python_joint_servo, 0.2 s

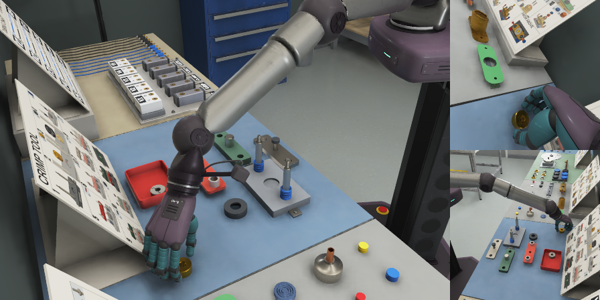R joints -33 94 6 20 24 36 -49, 654 483 805, 0 0 -100, 43 90 0, 45, tips 15 17 124, 21 77 125, 4 77 125, -13 77 122, -28 80 109. Torso joints 761. Camera 580 995 1401, -2 -83 -56, -100 5 -4
arm.servo_j([-0.570, 1.632, 0.103, 0.357, 0.415, 0.636, -0.857])
arm.gripper.move(0.045)
arm.move_thumb(0.015, 0.017, 0.124)
arm.move_index(0.021, 0.077, 0.125)
arm.move_middle(0.004, 0.077, 0.125)
arm.move_ring(-0.013, 0.077, 0.122)
arm.move_little(-0.028, 0.080, 0.109)
torso.move(0.761)

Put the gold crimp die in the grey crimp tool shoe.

arm.servo_j([-0.570, 1.646, 0.106, 0.344, 0.416, 0.632, -0.859])
arm.gripper.move(0.037)
arm.move_thumb(0.015, 0.021, 0.124)
arm.move_index(0.021, 0.072, 0.125)
arm.move_middle(0.004, 0.072, 0.125)
arm.move_ring(-0.013, 0.072, 0.122)
arm.move_little(-0.028, 0.076, 0.109)
